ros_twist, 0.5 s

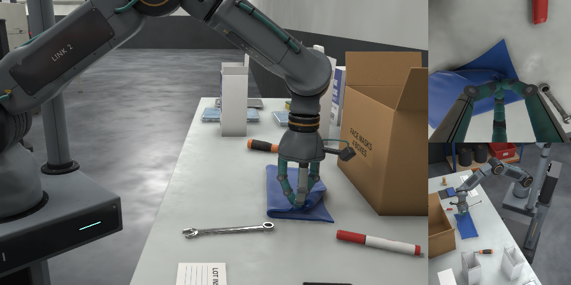R 435 455 31, -1 0 -100, -28 -96 1, 0, tips 0 -6 146, 10 5 147, -5 2 148. Camera 850 -160 380, -70 65 -30, 68 74 0

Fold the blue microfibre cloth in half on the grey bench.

twist: {linear: {x: 0.000, y: 0.000, z: -0.001}, angular: {x: 0.00, y: 0.00, z: 0.00}}
gripper: {position: 0.010}
thumb: {thumb_x: 0.000, thumb_y: -0.068, thumb_z: 0.028}
index: {index_x: 0.065, index_y: 0.039, index_z: 0.040}
middle: {middle_x: -0.078, middle_y: 0.045, middle_z: 0.046}
